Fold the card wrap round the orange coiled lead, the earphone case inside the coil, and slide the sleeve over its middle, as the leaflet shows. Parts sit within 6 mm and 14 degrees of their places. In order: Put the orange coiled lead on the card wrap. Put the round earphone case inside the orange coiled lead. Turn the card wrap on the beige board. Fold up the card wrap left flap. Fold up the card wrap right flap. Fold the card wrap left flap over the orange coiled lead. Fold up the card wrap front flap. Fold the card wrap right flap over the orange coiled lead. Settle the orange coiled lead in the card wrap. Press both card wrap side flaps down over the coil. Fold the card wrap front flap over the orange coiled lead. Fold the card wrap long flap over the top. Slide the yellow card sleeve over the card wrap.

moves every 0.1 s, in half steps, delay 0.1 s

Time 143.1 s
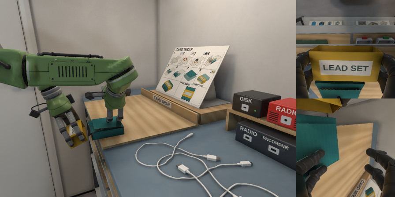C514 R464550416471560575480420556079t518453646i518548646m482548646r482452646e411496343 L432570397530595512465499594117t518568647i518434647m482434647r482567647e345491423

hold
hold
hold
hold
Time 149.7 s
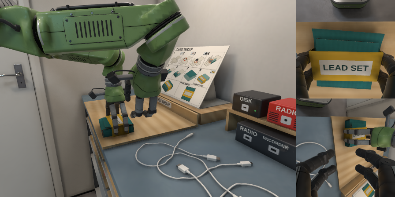C514 R492535376475575562473434570040t518472647i518528647m482528646r482472646e429483335 L467566409499600498464501593117t519567647i518434647m482434647r482567647e393482419

R496498502
R494498504
hold
hold
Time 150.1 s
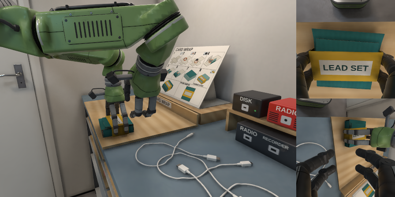C514 R491535376475575562473434570040t518472647i518528647m482528646r482472646e429483335 L467566409499600498464501593117t519567647i518434647m482434647r482567647e393482419

hold
Lt500496501i500506501m500506501r500494501
Lt500499500i500501500m500501500r500499500
Lt500501500i500499500m500499500r500501500
Lt500502500i500499500m500499500r500502500
Lt500502501i500498501m500498501r500502501
Lt500502501i500498501m500498501r500503501
Lt500507498i500493499m500492499r500507499
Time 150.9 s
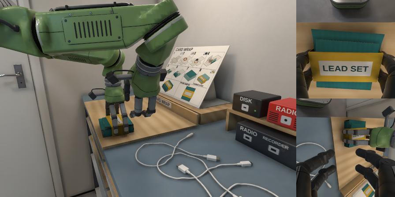C514 R491535376475575562473434570040t518472647i518528647m482528646r482472646e429483335 L467566409498600498464501593124t519571647i518430647m482431647r482570647e393482419

Lt500511495i500491497m500490497r500509497
Li500492497m500492497
Lt500503498
Lr500502499
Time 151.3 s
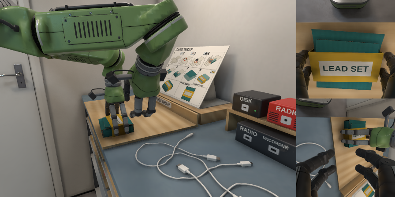C514 R491535376475575562473434570040t518472647i518528647m482528646r482472646e429483335 L467566409498600498464501593126t519582643i518422644m482421644r482578644e393482419

Li500499499
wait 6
L496498502
hold
L496498502
hold
hold
L496474502
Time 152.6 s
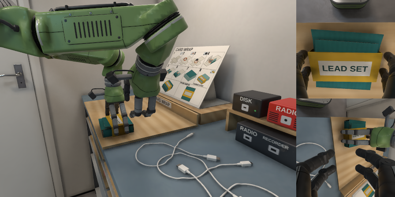C514 R491535376475575562473434570040t518472647i518528647m482528646r482472646e429483335 L467566409498600498464501593126t519580643i518420643m482421644r482579644e393482419

L496448502
L498424504
L494416508500500502500
L482418530
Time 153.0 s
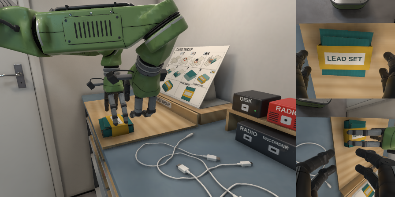C514 R491535376475575562473433570040t518472647i518528647m482528646r482472646e429483335 L467555410499600498464501593126t519580643i518420643m482421644r482579644e391480419

L470426554
L460434572
L460442572
L470464548
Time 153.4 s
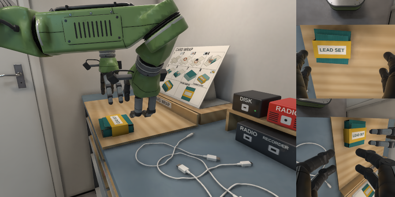C514 R491535376475575562474433570040t518472647i518528647m482528646r482472646e429483335 L461540421499600498464501593126t519580643i518420643m482421644r482579644e385475423

hold
hold
hold
L498500500
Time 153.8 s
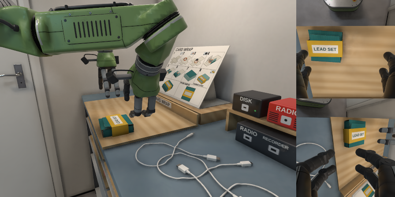C514 R491535376475575562473434570040t518472647i518528647m482528646r482472646e429483335 L459537425498600498464501593126t519580643i518420643m482421644r482579644e382474425

hold
hold
hold
hold
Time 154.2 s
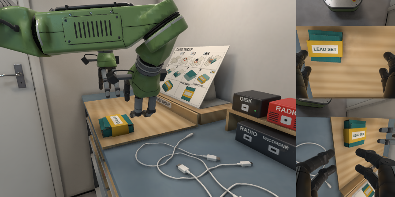C514 R491535376475575562473434570040t518472647i518528647m482528646r482472646e429483335 L459537425498600498464501593126t519580643i518420643m482421644r482579644e382474424

hold
hold
hold
hold
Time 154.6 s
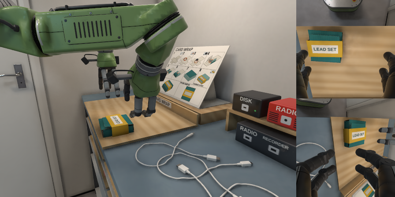C514 R491535376475575562473434570040t518472647i518528647m482528646r482472646e429483335 L459537425498600498464501593126t519580643i518420643m482421644r482579644e382474425

hold
hold
hold
hold
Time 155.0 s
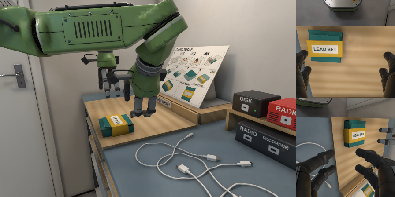C514 R491535376475575562473434570040t518472647i518528647m482528646r482472646e429483335 L459537425498600498464501593126t519580643i518420643m482421644r482579644e382474425

done
